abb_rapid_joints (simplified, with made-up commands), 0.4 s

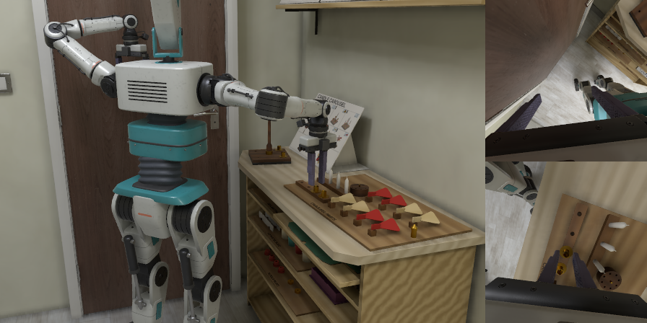R joints 89 128 -101 122 -96 79 -63, 162 -544 914, 0 0 -100, 84 -54 0, 34. L joints 17 124 17 124 137 -96 37, 262 326 1198, 0 0 -100, 0 -100 0, 128. Torso joints 407. Base. Camera -1441 -1078 1492, 85 44 -29, 46 -89 -1
T_ROB_R: MoveAbsJ [88.6,128.4,-101.3,122.5,-96.0,79.4,-62.9], v10, fine, tool0;
T_ROB_R: g_MoveTo 33.9;
T_ROB_L: MoveAbsJ [16.6,124.4,16.6,124.2,137.1,-96.2,36.9], v10, fine, tool0;
T_ROB_L: g_MoveTo 128.0;
Set_torso [407.1];
Set_base [0.0,0.0,0.0];

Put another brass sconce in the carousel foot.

T_ROB_R: MoveAbsJ [88.1,127.2,-105.1,121.8,-97.9,75.6,-62.0], v60, fine, tool0;
